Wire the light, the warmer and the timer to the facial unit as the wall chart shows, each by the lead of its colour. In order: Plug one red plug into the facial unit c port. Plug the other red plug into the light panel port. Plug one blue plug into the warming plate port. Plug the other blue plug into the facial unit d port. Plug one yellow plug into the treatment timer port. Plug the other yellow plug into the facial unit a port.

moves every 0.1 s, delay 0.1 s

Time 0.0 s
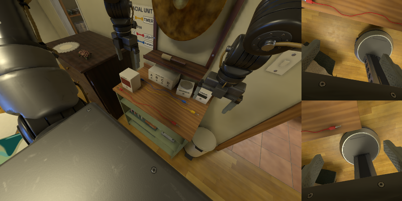C552 R559587313500600500580500440110e598507266 L470572366500600500580500439110e417488335

hold
B505500500
B518500500
B533500500
B540500500
B538500500
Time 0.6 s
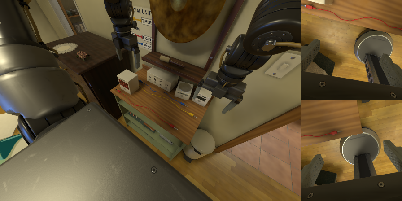C552 R560586313501600501580500440110e598507266 L471572366501600501580500439110e416488335

B527500500
hold
hold
hold
hold
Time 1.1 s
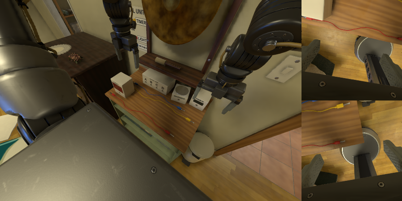C552 R559587312500600500580500440110e598507265 L470572365500600500580500440110e415488334

hold
hold
L503502504
hold
hold
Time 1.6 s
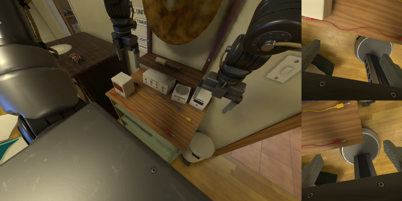C552 R559587313500600500580500440110e597507265 L470573366500600500580500440110e416488334

hold
hold
R502501502 L502500502
R501496501e500496500 L501496501e500495500
R499488499e500489500 L499489499e500489500
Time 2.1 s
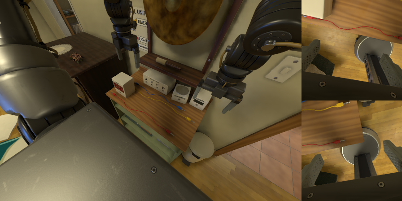C552 R559587313500600500580500440110e598507266 L470572366500600500580500440110e416488334

R499481498e500482500 L499481498e500482501
R499476499e500477500 L500476499e500478500
R500472500e499474499 L501472500e501474498
R501473501e499474499 L501473500e501475498
R501475500e499476499 L500475500e500476499
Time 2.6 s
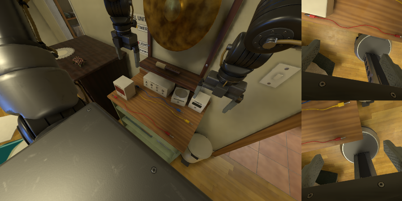C552 R559585313500600500580500440110e598508266 L471571366500600500580500440110e417489335

R500478499e500478500 L499478499e500478500
R500478499e500478500 L500478500e500478500
R500478500e500478500 L500478500e500478500
R500478500e500478500 L500478500e500478500
R500479500e500478500 L500479499e500478500
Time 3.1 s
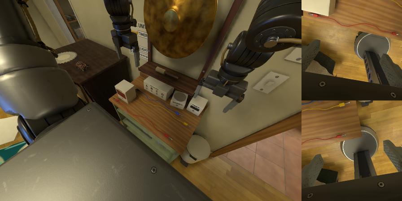C552 R559585313500600500580500440110e598507266 L470570366500600500580500440110e417489334

R500479500e500479500 L500479499e500479501
R500477500e500478500 L500477500e500478500
R500478500e500478500 L500478500e500478500
R500480499e500479501 L500480500e500479501
R500484499e501482502 L500484500e500481503
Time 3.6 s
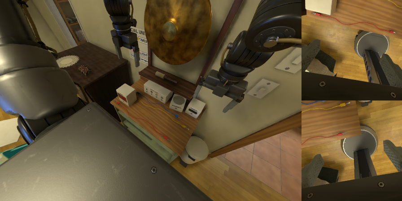C552 R559585313500600500580500440110e598507266 L470570366500600500580500439110e417489334

R500489500e501487502 L500489500e500486503
hold
hold
hold
hold
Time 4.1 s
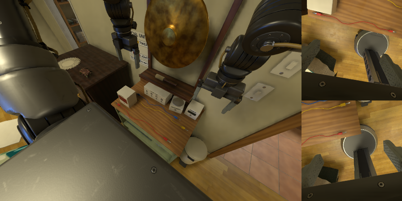C552 R559587313500600500580500440110e598507266 L470572366500600500580500439110e417488335

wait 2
L498500501
L493503503500500499500
L487506506501500497500
L480509509501500496500e476511496
L474512510501501495500e471515495
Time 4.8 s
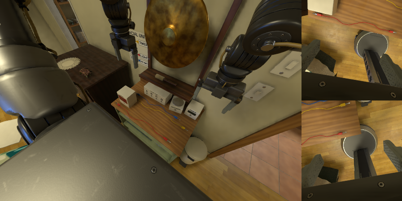C552 R559587313500600500580500440110e598507266 L468573367502600500580499439110e413490335

L470517511501501494500e466520495
L469524510501502493500e462527496
L469532508501503492500e460534496
L471539505500504491500e460541496
L476546502500506491500e462547497
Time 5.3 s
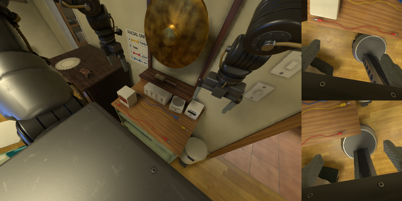C552 R559587313500600500580500440110e598507266 L453584372514599502577490437110e396502333

L483554497500508490500e465555499
L493560492500511490500e471561502
L505564486500513490500e480565505
L518568481500516490500e487570508
L531566476501519490500e498571512
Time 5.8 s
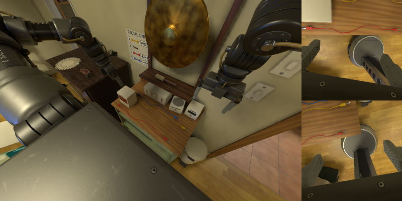C552 R559587313500600500580500440110e599507266 L447612370531595497563477426110e380531333

L542563472501522490500e508570515
L552557467502524490500e518565518
L557552463503526490500e526561519
L561542462505527491500e533552521
L561536460506528492500e540546522
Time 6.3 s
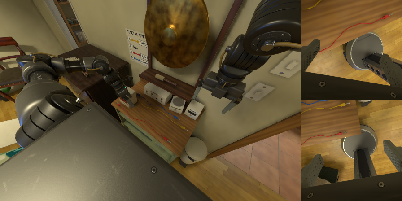C552 R559587313500600500580500440110e598507266 L469643355544588484524471407110e385565340

L558529459507528492500e543539521
L554523460508528493500e545531520
L548518463509526494500e545524519
L542513466509525494500e545517517
L534511470508523495500e541512514
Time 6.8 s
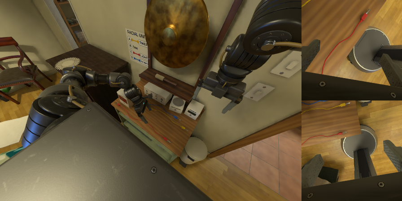C552 R559587313500600500580500440110e598507266 L498658336545585473474484405110e407584351

L528508475508520496500e537508512
L521506480507516497500e531505509
L516504484505513498500e524503507
L511502489504509498500e518501505
L506501494502505499500
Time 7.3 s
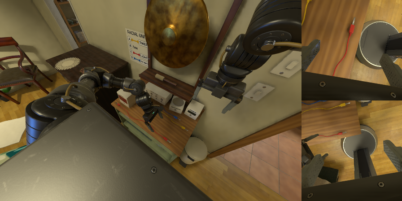C552 R559587313500600500580500440110e598507266 L511662324541586470443498418110e424588357

L502500498501502500500
hold
hold
L503510496500500500460
L508521493500500500460
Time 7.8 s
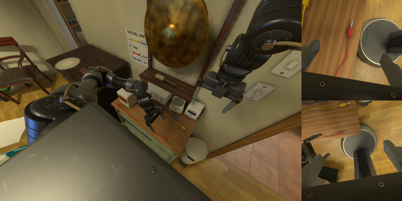C552 R559587313500600500580500440110e598507266 L513662322540587470439500420110e427588358

L510527491500500500460
L512528492500500500460
L512528492500500500460
L512528492500500500473
L511527493
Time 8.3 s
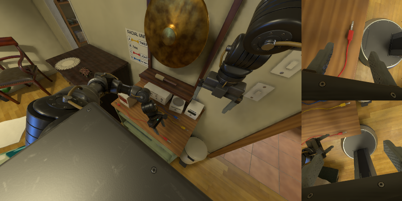C552 R559587313500600500580500440110e598507266 L518675319539587469439499421057e433597355

L510527493
L510526493
L509525492
L506516495
L502506498
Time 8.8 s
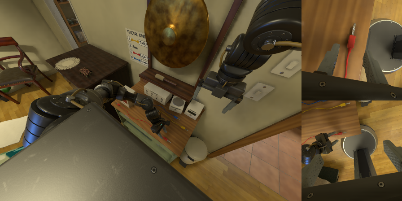C552 R559587313500600500580500440110e598507266 L523688315539587469439499421044e439606351

hold
hold
L502505499500500500486
L504511497
L506514495
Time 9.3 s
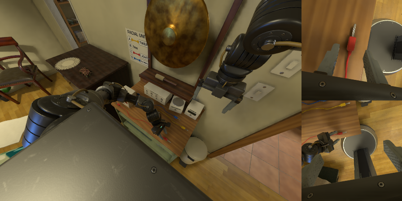C552 R559587313500600500580500440110e598507266 L524691315540587469439500421044e440608350

L506514495
L506513496e508506496
L505512496e507505496
L503508497e504503497
hold
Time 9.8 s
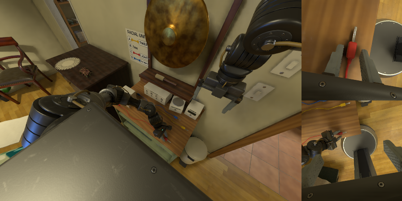C552 R559587313500600500580500440110e598507266 L527698312540587469439500421030e444612347

hold
hold
L501500499500500500492
L502501499500500500470
hold
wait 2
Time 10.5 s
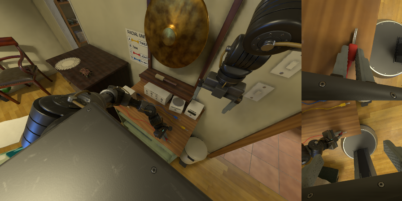C552 R559587313500600500580500440110e598507266 L528699312540587469439500421014e445613347

hold
hold
L507490496
L515481492500499500500
L524481489500496500500
L528488488500492500500
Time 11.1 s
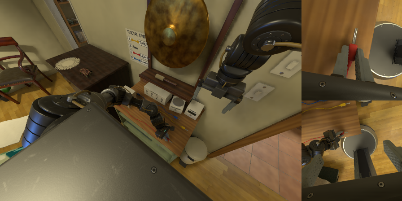C552 R559587313500600500580500440110e598507266 L532694310540587470440500420014e447612347

L531492487500490500500
L531493488500490500500
L530494489501490500500
L529495489501490500500
L529495488500489500500e524506491
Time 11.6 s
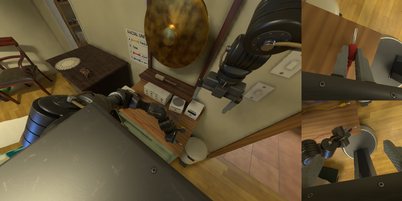C552 R559587313500600500580500440110e598507266 L547691304544587477454500411014e458616344

L529494488500489499500
L530494489500490500500
L530494489500490500500
L530493490500490500500
L527494489501490500500
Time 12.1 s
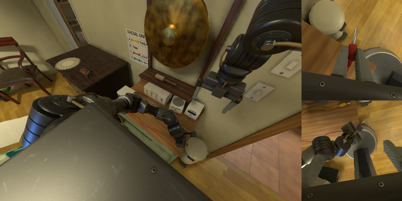C552 R559587313500600500580500440110e598507266 L562688299548587485471500404014e471619338

L518495493
L507498497500497500500
hold
L499500500
hold
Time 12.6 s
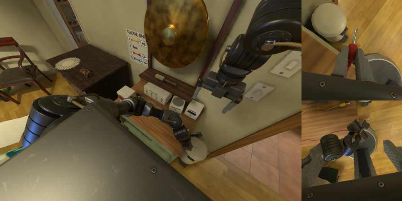C552 R559587313500600500580500440110e598507266 L568686296549587489479500402014e478620334

hold
L502499510500493500500
L504498520500486500500
L504498525500482500500
L503498525501481500500
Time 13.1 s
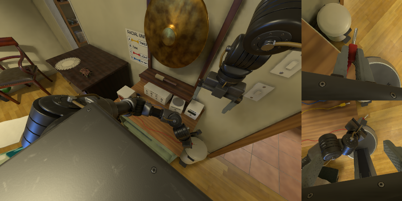C552 R559587313500600500580500440110e598507267 L569686302550587495491500400014e477621334

L503498525501481500500e498501500
L503498524500481500500
L503498524500481500500
L501499524500482500500
L496499527501482500500
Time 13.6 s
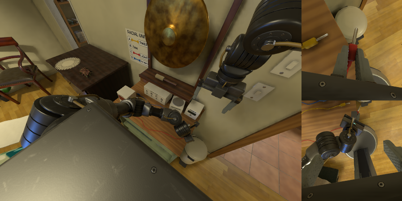C552 R559587313500600500580500440110e598507266 L570685314548587512524500403014e476622333

L489500529501482500500
L485501530500483500500
L484500530500483499500e487501504
L484500530500483500500e488500503
L484501529500483500500e489502501
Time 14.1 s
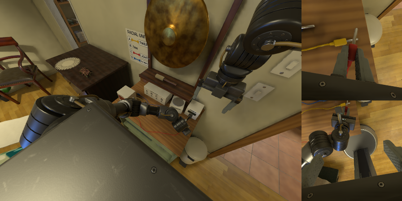C552 R559587313500600500580500440110e598507266 L564685329543587526553500415014e471623334

L483501529500483500500e489503500
L482500529501483500500e489503500
L482498529501482500500e490503499
L482499527500483500500e491503498
L488499518500490500500
